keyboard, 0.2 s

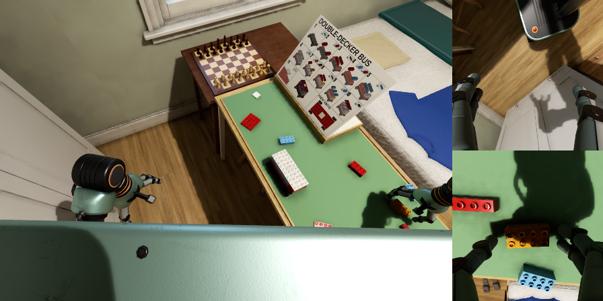R 661 776 163, 0 100 0, -56 0 83, 86, tips 0 -52 145, 12 51 147, -12 51 147. L -253 620 149, 0 100 0, -38 0 -92, 126, tips 0 75 145, 12 -74 147, -12 -74 147. Base. Camera 817, 0 89 46, 100 0 0

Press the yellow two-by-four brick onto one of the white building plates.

R> f6
